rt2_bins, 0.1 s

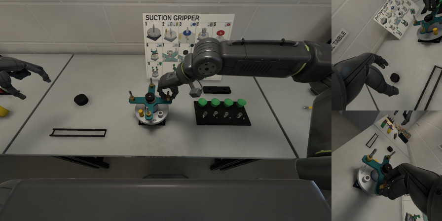R 414 -5 134, 4 -1 -100, 26 96 0, 11, tips 13 25 104, 20 47 105, 6 49 106, -8 36 48, -18 35 44. L 380 400 222, 0 0 -100, -91 42 0, 64, tips 12 -1 105, 20 -78 105, 5 -78 105, -9 -34 56, -18 -33 50. Base. Head 0 57. Camera 122 2 493, 54 0 -84, 0 -100 0

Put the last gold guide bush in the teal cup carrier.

0 128 128 127 128 128 128 255 128 128 128 128 128 128 128 128 128 128 128 128 128 128 128 128 128 128 128 128 128 51 128 128 128 128 128 128 128 128 128 128 128 128 128 128 128 128 128 128 128 128
